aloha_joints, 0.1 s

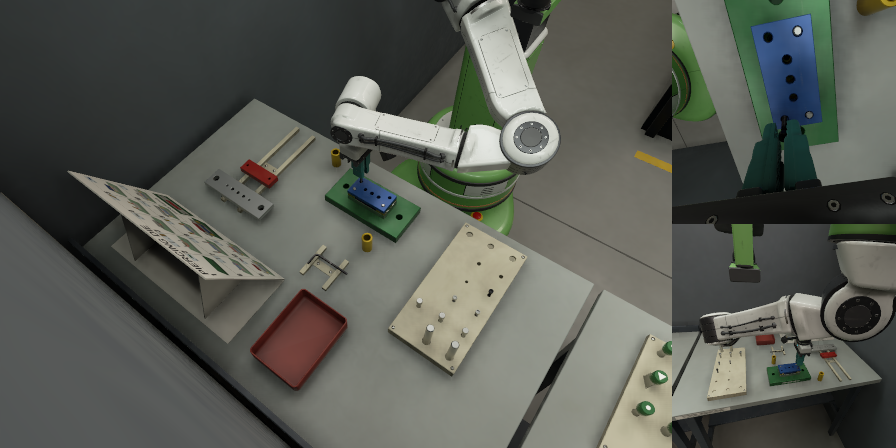R joints -61 69 110 131 -61 -90 16, 586 -42 105, 0 0 -100, 100 0 0, 9. Torso joints 535. Base. Camera 1148 389 993, -39 -37 -85, -61 79 -6
[-1.069, 1.202, 1.927, 2.287, -1.065, -1.563, 0.279, 0.09, 0.535, 0.000, 0.000, 0.000]

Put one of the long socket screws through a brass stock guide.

[-1.071, 1.198, 1.936, 2.280, -1.056, -1.557, 0.283, 0.00, 0.535, 0.000, 0.000, 0.000]
